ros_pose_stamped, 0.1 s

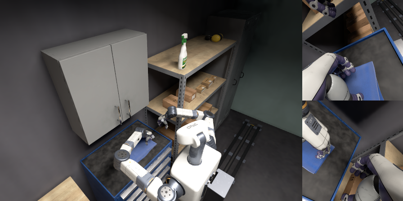R 491 -294 183, -12 -4 -99, 99 -4 -12, 50, tips 15 14 124, 21 79 125, 4 79 125, -13 80 122, -28 82 109. L 544 -157 69, -4 4 -100, -27 96 4, 50, tips 15 -14 125, 21 -79 126, 4 -79 125, -12 -79 122, -27 -82 109. Base. Camera -165 576 1252, 55 -60 -59, -75 -66 -2
right_pose: {position: {x: 0.4913, y: -0.2938, z: 0.1830}, orientation: {x: -0.718, y: -0.693, z: 0.059, w: 0.027}}
right_gripper: {position: 0.0501}
right_thumb: {thumb_x: 0.0150, thumb_y: 0.0142, thumb_z: 0.1244}
right_index: {index_x: 0.0211, index_y: 0.0795, index_z: 0.1255}
right_middle: {middle_x: 0.0040, middle_y: 0.0791, middle_z: 0.1254}
right_ring: {ring_x: -0.0125, ring_y: 0.0800, ring_z: 0.1216}
right_little: {little_x: -0.0276, little_y: 0.0818, little_z: 0.1094}
left_pose: {position: {x: 0.5435, y: -0.1570, z: 0.0685}, orientation: {x: 0.136, y: -0.990, z: -0.020, w: 0.015}}
left_gripper: {position: 0.0501}
left_thumb: {thumb_x: 0.0151, thumb_y: -0.0142, thumb_z: 0.1247}
left_index: {index_x: 0.0211, index_y: -0.0792, index_z: 0.1258}
left_middle: {middle_x: 0.0040, middle_y: -0.0794, middle_z: 0.1255}
left_ring: {ring_x: -0.0122, ring_y: -0.0794, ring_z: 0.1219}
left_little: {little_x: -0.0272, little_y: -0.0817, little_z: 0.1094}
base: {forward: 0.0000, left: 0.0000, turn_left: 0.000}

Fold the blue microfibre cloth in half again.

right_pose: {position: {x: 0.4915, y: -0.2939, z: 0.1825}, orientation: {x: -0.718, y: -0.693, z: 0.059, w: 0.028}}
right_gripper: {position: 0.0506}
right_thumb: {thumb_x: 0.0149, thumb_y: 0.0141, thumb_z: 0.1246}
right_index: {index_x: 0.0210, index_y: 0.0795, index_z: 0.1250}
right_middle: {middle_x: 0.0038, middle_y: 0.0796, middle_z: 0.1251}
right_little: {little_x: -0.0275, little_y: 0.0819, little_z: 0.1094}
left_pose: {position: {x: 0.5508, y: -0.1926, z: 0.0605}, orientation: {x: 0.032, y: -0.999, z: -0.003, w: 0.001}}
left_gripper: {position: 0.0504}
left_thumb: {thumb_x: 0.0150, thumb_y: -0.0138, thumb_z: 0.1244}
left_index: {index_x: 0.0211, index_y: -0.0800, index_z: 0.1252}
left_middle: {middle_x: 0.0040, middle_y: -0.0797, middle_z: 0.1253}
left_little: {little_x: -0.0271, little_y: -0.0818, little_z: 0.1094}
base: {forward: 0.0000, left: 0.0001, turn_left: 0.000}
